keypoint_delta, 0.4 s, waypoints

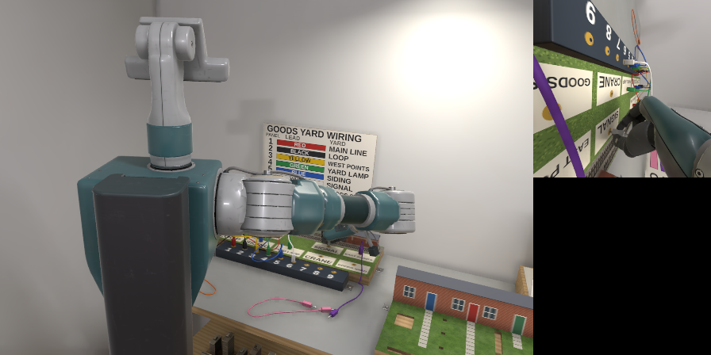R 226 619 1260, -7 68 73, -99 1 -11, 1, tips 16 34 124, 16 56 126, 7 45 62, -10 43 56, -22 42 51. Camera 675, 1 30 95, 100 -2 0

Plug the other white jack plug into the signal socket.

R502512500496500499505500500t504520493i504479491m500500500r500500500l501499500
